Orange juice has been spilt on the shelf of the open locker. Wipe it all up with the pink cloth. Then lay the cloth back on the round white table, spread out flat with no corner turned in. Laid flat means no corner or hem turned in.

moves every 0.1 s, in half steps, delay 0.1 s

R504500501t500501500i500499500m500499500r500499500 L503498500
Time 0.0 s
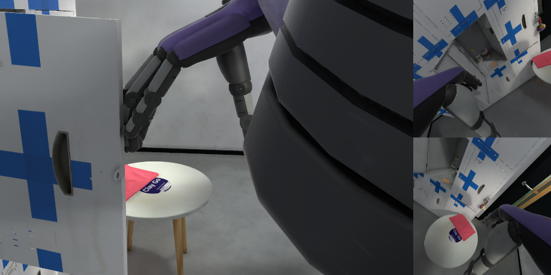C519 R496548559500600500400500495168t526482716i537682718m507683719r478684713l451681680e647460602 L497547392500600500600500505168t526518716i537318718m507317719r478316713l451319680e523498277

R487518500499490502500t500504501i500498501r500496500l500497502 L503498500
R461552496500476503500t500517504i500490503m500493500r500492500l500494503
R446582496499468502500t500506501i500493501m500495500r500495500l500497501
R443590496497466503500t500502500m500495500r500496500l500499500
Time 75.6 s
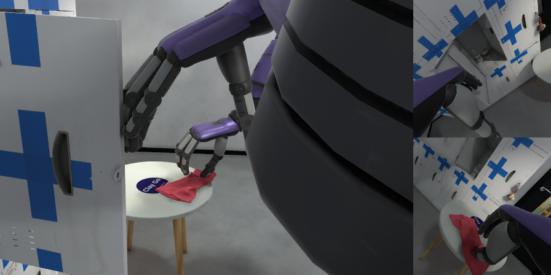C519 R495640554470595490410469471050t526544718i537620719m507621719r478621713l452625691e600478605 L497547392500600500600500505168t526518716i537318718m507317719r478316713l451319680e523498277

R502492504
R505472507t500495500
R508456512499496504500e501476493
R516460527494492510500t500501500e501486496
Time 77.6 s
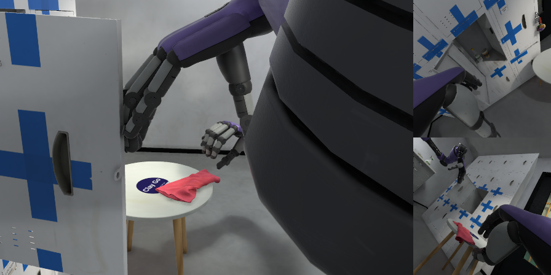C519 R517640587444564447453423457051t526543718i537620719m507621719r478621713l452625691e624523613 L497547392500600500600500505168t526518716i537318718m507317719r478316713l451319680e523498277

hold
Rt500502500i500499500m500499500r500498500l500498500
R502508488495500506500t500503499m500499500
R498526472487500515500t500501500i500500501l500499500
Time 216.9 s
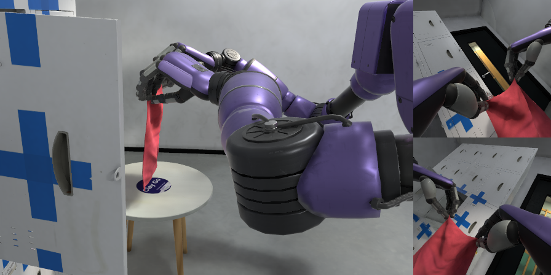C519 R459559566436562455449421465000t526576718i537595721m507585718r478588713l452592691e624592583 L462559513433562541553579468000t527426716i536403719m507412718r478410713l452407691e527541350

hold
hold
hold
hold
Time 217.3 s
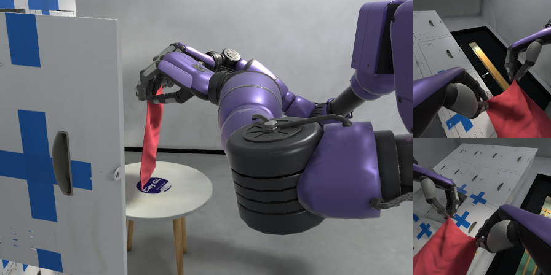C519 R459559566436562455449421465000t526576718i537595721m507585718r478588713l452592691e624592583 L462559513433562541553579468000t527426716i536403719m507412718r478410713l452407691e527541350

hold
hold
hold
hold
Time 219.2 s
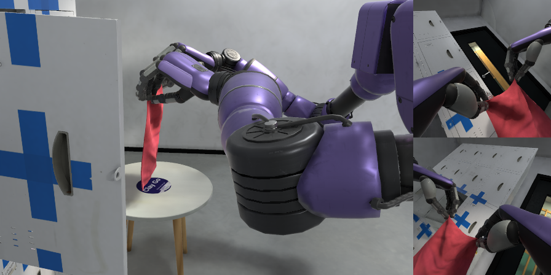C519 R459559566436562455449421465000t526576718i537595721m507585718r478588713l452592691e624592583 L462559513433562541553579468000t527426716i536403719m507412718r478410713l452407691e527541350

hold
hold
hold
hold
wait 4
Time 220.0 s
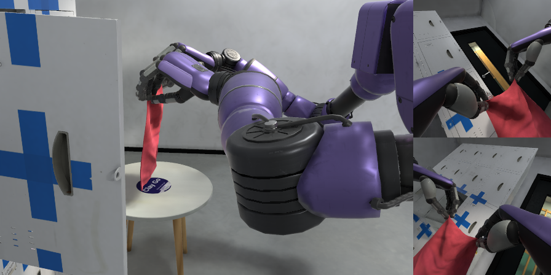C519 R459559566436562455449421465000t526576718i537595721m507585718r478588713l452592691e624592583 L462559513433562541553579468000t527426716i536403719m507412718r478410713l452407691e527541350

hold
hold
hold
hold
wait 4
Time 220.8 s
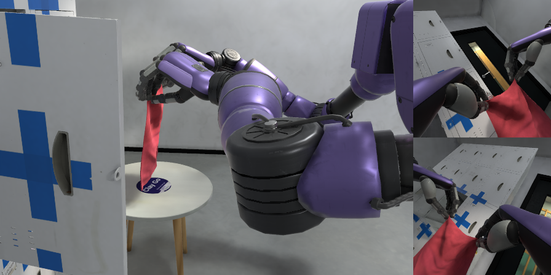C519 R459559566436562455449421465000t526576718i537595721m507585718r478588713l452592691e624592583 L462559513433562541553579468000t527426716i536403719m507412718r478410713l452407691e527541350

hold
hold
hold
hold
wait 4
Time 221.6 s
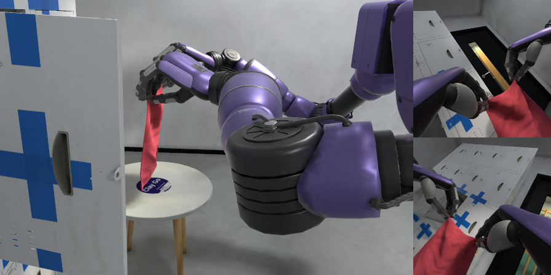C519 R459559566436562455449421465000t526576718i537595721m507585718r478588713l452592691e624592583 L462559513433562541553579468000t527426716i536403719m507412718r478410713l452407691e527541350

hold
hold
hold
hold
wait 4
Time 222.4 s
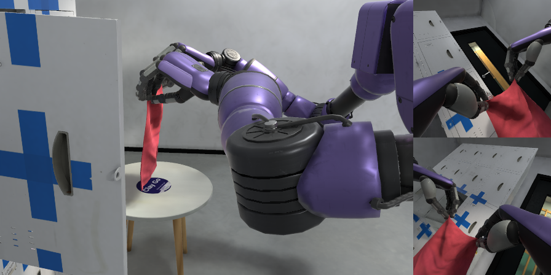C519 R459559566436562455449421465000t526576718i537595721m507585718r478588713l452592691e624592583 L462559513433562541553579468000t527426716i536403719m507412718r478410713l452407691e527541350

hold
hold
hold
hold
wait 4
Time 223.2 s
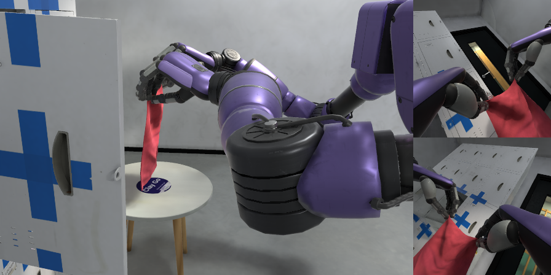C519 R459559566436562455449421465000t526576718i537595721m507585718r478588713l452592691e624592583 L462559513433562541553579468000t527426716i536403719m507412718r478410713l452407691e527541350

hold
R496498499 L496498499
R487500500 L486500498500498500500e500500500
R477502499 L476502498
R470502498500502500500 L471502497
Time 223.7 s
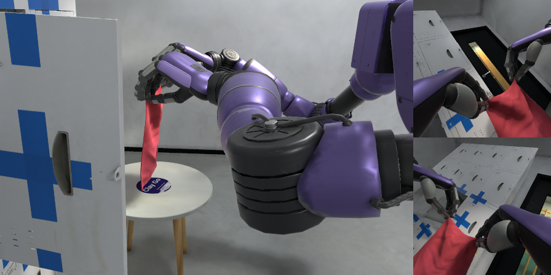C519 R457560566436562455449421465000t526576718i537595721m507585718r478588713l452592691e621591584 L459559513433562540553579469000t527426716i536403719m507412718r478410713l452407691e527540350

R463500495 L463502495500498500500
R456502497500504503500e459492499 L454502492e502504501
R447504497500506503500e453492497 L444504495502498501500e500500503
R440504496 L438506492502496501500e503502505
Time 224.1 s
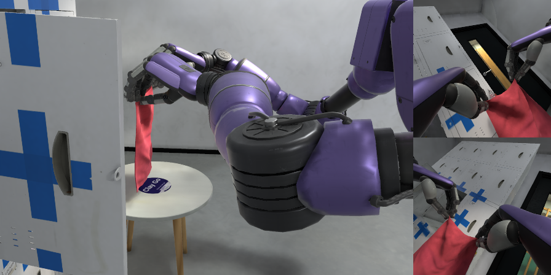C519 R448561565436562455449422465000t526576718i537595721m507585718r478588713l452592691e613589584 L450561512432562539554578469000t527426716i536403719m507412718r478410713l452407691e527539350

R436506495500506503500 L437508491e504506508
R434504497500508503500 L436506493502498501500e505508510
R437504497 L435504490502496501500e507508514
R440504496500508503500 L437504491e507508516
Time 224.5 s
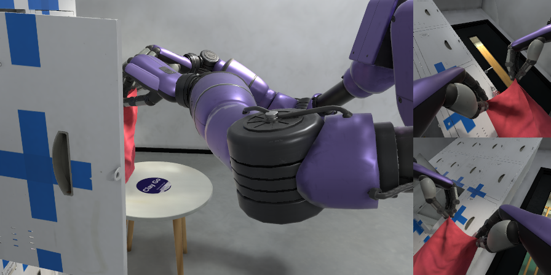C519 R433563564436562456448422466000t526576718i537595721m507586718r478588713l452592691e601586583 L435563511432563538555578470000t527426716i536403719m507412718r478410713l452407691e527538352

R446504496 L444504492502496504500e509508518
R451504495502508504500 L451504493e509508521
R459502496500508506500 L463502495e510508519
R466500497499508504500 L468500494502498501500
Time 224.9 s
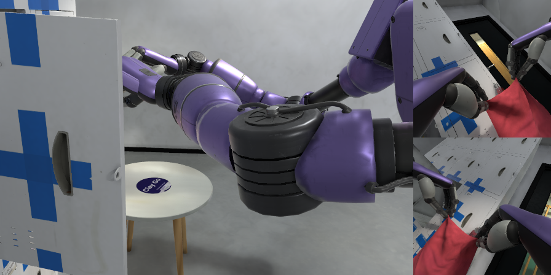C519 R421564563435563457447422467000t526576718i537595721m507585718r478588713l452592691e592585580 L423564509431562536555578471000t527426716i536403719m507412718r478410713l452407691e528537355

R477498499500506503500 L477500493
R486502498 L485504496502498501500
R500512500 L501512498
R513524500 L513524500
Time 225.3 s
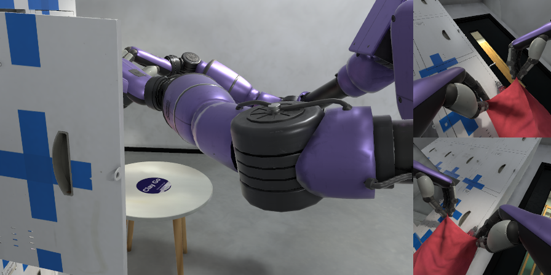C519 R416565563433562458447421468000t526576718i537595721m507586718r478588713l452592691e589585579 L418565508431562536555578471000t527426716i536403719m507412718r478410713l452407691e529538356

R518532500 L520532501
R518532500 L520532501e511528509
R528534501 L527532499e507526504
R537534503500498500500 L537536500500502500500e507528498
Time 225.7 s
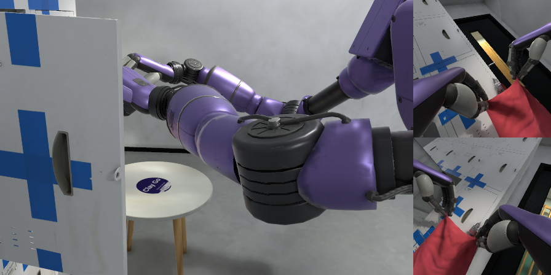C519 R419572563432561460448421468000t526576718i537595721m507586718r478588713l452592691e595591577 L422572509430561536555579472000t527426716i536403719m507412718r478410713l452407691e530543356

R541538501498496499500 L543538502
R541540501498494499500 L543538502498504499500
R544542501500494497500 L543540502498504499500e516556493
R544538501500494497500 L543540499498504499500e519562493
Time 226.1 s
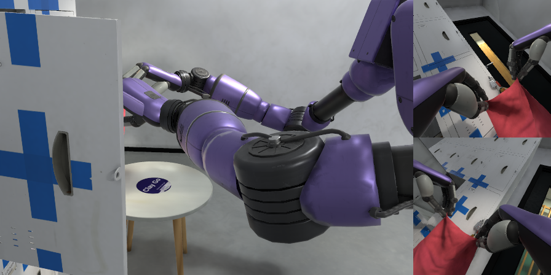C519 R428581564432561459449420468000t526576718i537595721m507586718r478588713l452592691e603596575 L431581509430561538554579471000t527426716i536403719m507412718r478410713l452407691e531551353

R547542500500494497500 L548544502
R548544502500492497500 L548544502500504500500
R551548501500492497500 L551548501500504500500
R551552501500492497500e521512494 L554552501500506500500e522554490
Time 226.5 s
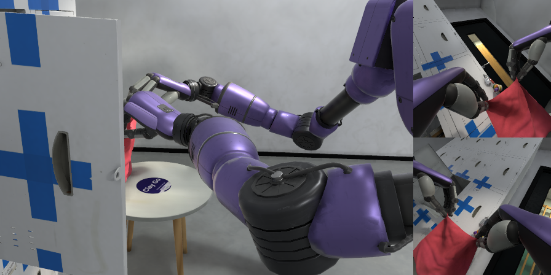C519 R439590564433561457450421466000t526576718i537595721m507586718r478588713l452592691e612601572 L441590509432561539553579469000t527426716i536403719m507412718r478410713l452407691e534561350

R554554501500492497500 L556554503e530564489
R556552503500492497500 L556554503498506499500e529560493
R556552503498492496500 L556552503e525546492
R554552501498492496500 L557552501500504500500
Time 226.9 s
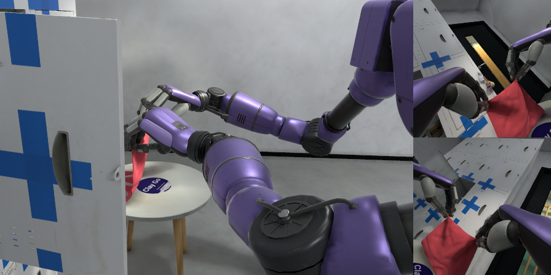C519 R451602565435561455451421464000t526576718i537595721m507585718r478588713l452592691e621605570 L453602510433561542552579467000t527426716i536403719m507412718r478410713l452407691e540573348

R554554501500492497500 L554554501500506500500e536560491
R554552501500492497500 L554554501e542564491
R554552501500492497500 L557552501501506498500
R554554501500492497500 L557552504500506500500
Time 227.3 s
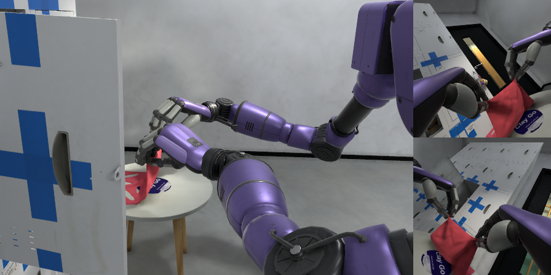C519 R463614566436561453452421463000t526576718i537595721m507586718r478588713l452592691e629609566 L465614511434561544551579466000t527426716i536403719m507412718r478410713l452407691e547584345

R554554501500492497500 L554554501500504500500e544554495
R554552501498492496500 L554552501500504500500e549558495
R551548501498492496500 L554550501498504499500
R550544500500492497500 L550544500501504498500
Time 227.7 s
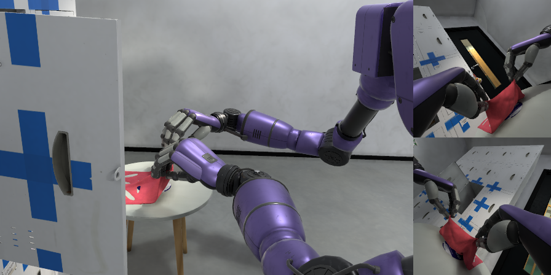C519 R474625566438561450453421461000t526576718i537595721m507585718r478588713l452592691e635612563 L477625511436561546550579464000t527426716i536403719m507412718r478411713l452407691e555595344

R547540500 L548538502501504498500e535536496
R546534502500494497500 L546536502500504500500e545542496
R543532502 L544532503500504500500e539534497
R541530501500494497500 L541530501
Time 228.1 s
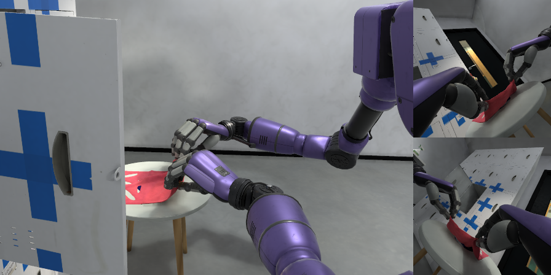C519 R485634567440561448454421460000t526576718i537595721m507585718r478588713l452592691e641613561 L487634512437561548549579463000t527426716i536403719m507412718r478411713l452407691e563603343

R540528500 L540528500500502500500
R537522500500496497500e508494506 L538522501500504500500
R534514500500496497500e507492511 L534514500
R530510502 L528510501498502499500e520516498
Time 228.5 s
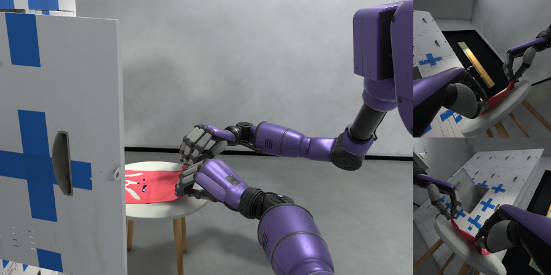C519 R493639567441561447455421459000t526576718i537595721m507585718r478588713l452592691e646613560 L495639512438561550548579462000t528426716i536403719m507412718r478411713l452407691e568606342

R518506500500496500500 L518508500e517516499
Le507506501
R500498500
hold
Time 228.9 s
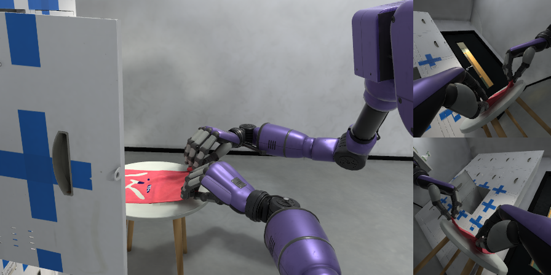C519 R496641567442561446455421458000t526576718i537595721m507585718r478588713l452592691e647613560 L498641512438562549548579461000t528426716i536403719m507412718r478411713l452407691e570608342

hold
hold
hold
hold
hold
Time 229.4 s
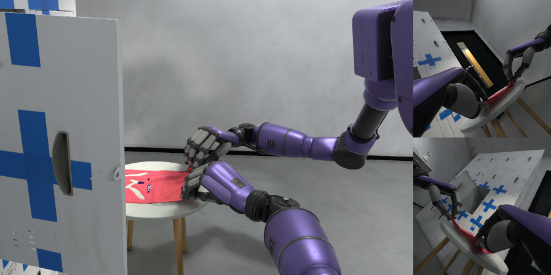C519 R496641567442561446455421458000t526576718i537595721m507586718r478588713l452592691e647612560 L498641512439562549548579461000t528426716i536403719m507412718r478411713l452407691e570608342

hold
hold
hold
hold
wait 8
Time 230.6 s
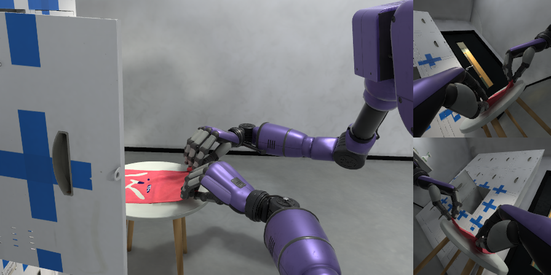C519 R496641567442561446455421458000t526576718i537595721m507585718r478588713l452592691e647612560 L498641512439562549548579461000t528426716i536403719m507412718r478411713l452407691e570608342

hold
hold
hold
hold
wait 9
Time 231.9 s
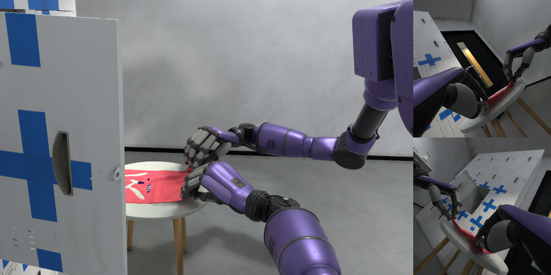C519 R496641567442561446455421458000t526576718i537595721m507585718r478588713l452592691e647612560 L498641512439562549548579461000t528426716i536403719m507412718r478411713l452407691e570608342

hold
hold
hold
hold
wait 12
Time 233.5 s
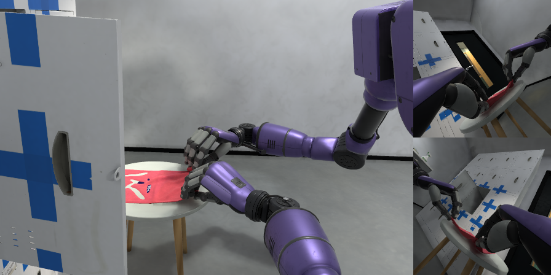C519 R496641567442561446455421458000t526576718i537595721m507585718r478588713l452592691e647612560 L498641512439562549548579461000t528426716i536403719m507412718r478411713l452407691e570608342

hold
hold
hold
hold
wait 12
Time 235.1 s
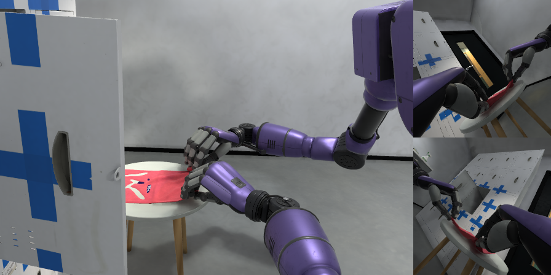C519 R496641567442561446455421458000t526576718i537595721m507585718r478588713l452592691e647612560 L498641512439562549548579461000t528426716i536403719m507412718r478411713l452407691e570608342

hold
hold
hold
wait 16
R504498498500512500500
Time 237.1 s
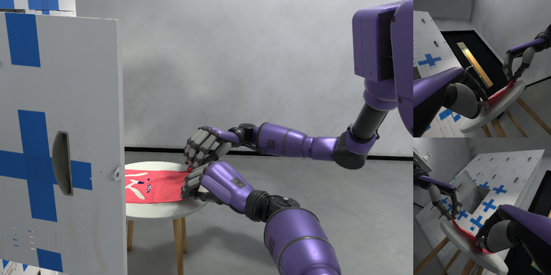C519 R496641567442561446455421458000t526576718i537595721m507585718r478588713l452592691e647612560 L498641512439562549548579461000t528426716i536403719m507412718r478411713l452407691e570608342

R508500496500526500500 L503498500
R514500496500532500500
R513498498499532502500 L503498500
R513500498499530504500
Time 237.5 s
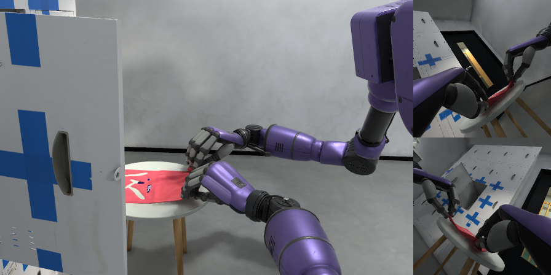C519 R497641567435563457447422466000t526576718i537595721m507585718r478588713l452592691e660617549 L499641512439562549548579461000t528426716i536403719m507412718r478411713l452407691e570608342

R513500498500530506500 L503498500
R511500496499530504500e540522431 L503498500
R510498498499528504500t503528489i498480493
R507498498500518503500t502518492i498486494m500500498r499504500l500503500 Lt501486495i500510497m500501499r500497500l500497500
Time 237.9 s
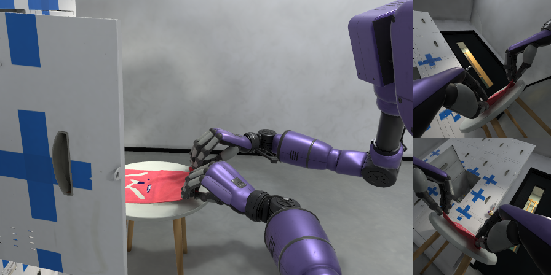C519 R498641568427563473441422479000t526576718i537595721m507586718r478588713l452592691e671621535 L499641512439562549548579461000t528426716i536403719m507412718r478411713l452407691e570609342

Rt501507497i499491497m500503500 L503496500t500499499i500503499m500494501r500493500l500493500
R500496500t500489499i499505498m500508499r500512500l499512500 L503494500t499516501i500491500m500483501r500483500l500485500
R502496501t501482500i500515499m500517501r501517500l500514500 Lt498520502i500488500m500481501r500483500l500489500
Rt501476500i499517499m500514501r501513500 Lt499518502i500488501l500488500
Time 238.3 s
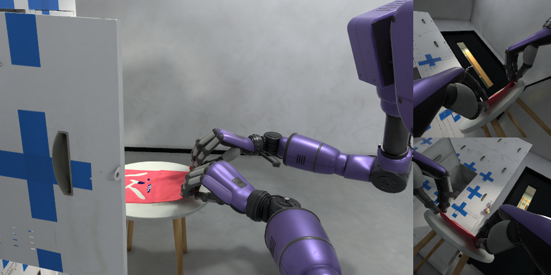C519 R499641568425562478441422482000t526570717i537597719m507592717r478598712l451601691e672621532 L499641512439562549548579461011t527435716i537398719m507399718r478397713l452395691e570609342

R503498500t500487501i500510500m500514502r500509500l501510500 L501498498t500506501i500496501m500495501
R513498506t500497501i500501500l500506500 L511498491
R525500514 L523500483i500501500
R533500517i500498500 L529500478
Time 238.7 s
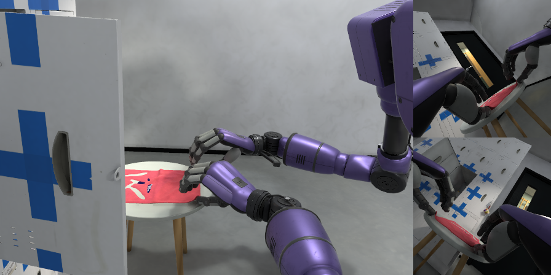C519 R501641569425562477441421482028t527556717i537610719m507609720r478610712l452613691e674621532 L501640511439562549548579461028t527445718i537391720m507391719r478390713l452387691e571610339

R531498519t499498500 L527498478
R530496520 L525496477e501506474
R530492520500498500500t500495500i500504500m500503500r500503500l500504500 L526492475500502500500t500503500i500496500m500497500r500496500l500496500e495504469
R529478527500494497500t500495500i500505500m500505500r500505500l500505500 L524478463498506499500t500505500i500495500m500495500r500495500l500495500e487500450
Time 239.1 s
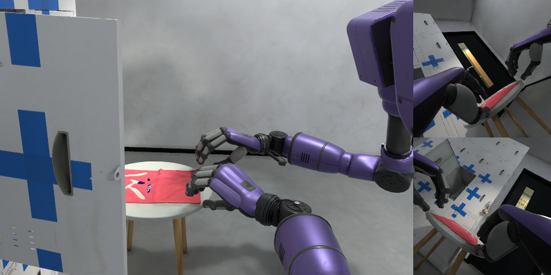C519 R507640573424562477441421482029t526554718i537609719m507610720r478611712l452614691e677620532 L506640506439561550548579461029t526446718i537391720m507391719r478390713l452386691e572612333

R530464533501492496500t500497500m500504500r500504500 L520466449497508497500t500503500i500497500m500497500r500497500l500497500e474494431
R529454540501490496500t500494500i500507500m500507500r500507500l500507500 L518454442497512497500t500507500i500493500m500493500r500493500l500493500e465484421
R530456541501490493500t500497500i500503500m500503500r500503500l500504500 L519454440495512496500t500503500i500497500m500497500r500497500l500497500e462478418
R528452542501490493500t500490500i500509500m500509500r500509500l500509500 L516452440497512495500t500510500i500490500m500490500r500490500l500490500e461474420
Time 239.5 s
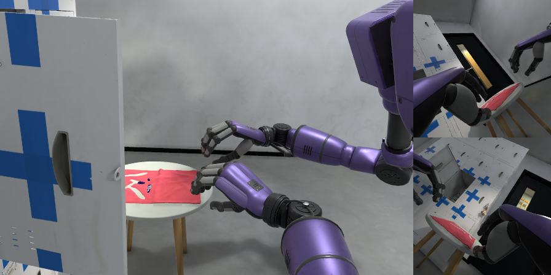C519 R514633581427563474441422478044t526547718i537617719m507617720r478618712l452622691e680614543 L511633495443564552546577456043t526453718i537383720m507383719r478382713l452379691e566610317

R529452540502490494500t500497500i500503500m500503500r500503500l500503500 L519452440498512496500t500502500i500498500m500498500r500498500l500498500e459470421
R530452539501490496500t500490500i500510500m500510500r500510500l500509500 L518454439497512497500t500509500i500491500m500491500r500491500l500491500
R529456537501492496500t500492500i500508500m500508500r500508500l500508500 L515456445497512497500t500509500i500492500m500492500r500492500l500492500
R516472524 L510470467
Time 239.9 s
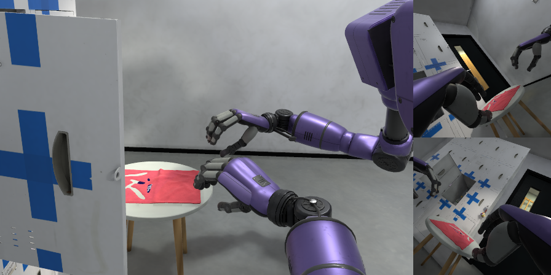C519 R520623589431566469440425473062t526538718i537626719m507626720r478627713l452630692e681606554 L516623482450566556544575451060t526461718i537375720m507375719r478374713l451370691e559604301

R505490510500498497500 L505490488498502499500r500497500
L502500501
hold
hold
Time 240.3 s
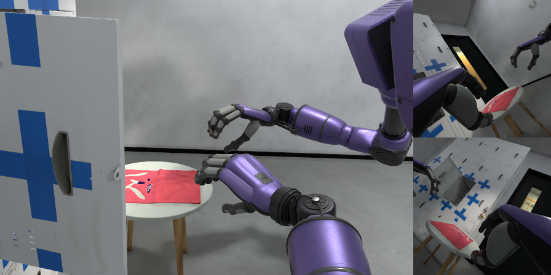C519 R522621591433567468439426472069t526534718i537630719m507630720r478631713l452634691e681605556 L516621479451567556544574450070t526466718i537370720m507370720r478369713l451366691e558603299

hold
hold
hold
hold
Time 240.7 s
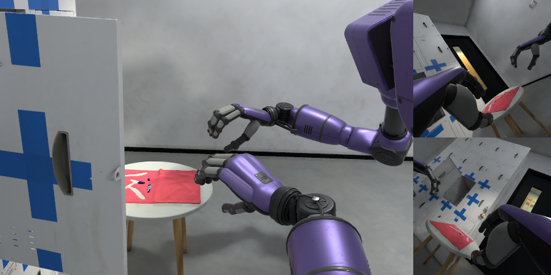C519 R522621591433567468439426472069t526534718i537630719m507630720r478631713l452634691e681605556 L516621479451567556544574450070t526466718i537370720m507370720r478369713l451366691e558602299

hold
hold
hold
hold
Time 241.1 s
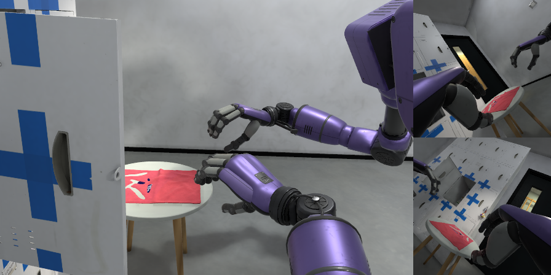C519 R522621591433567468439426472069t526534718i537630719m507630720r478631713l452634691e681605556 L516621479451567556544574450070t526466718i537370720m507370720r478369713l451366691e558602299

done
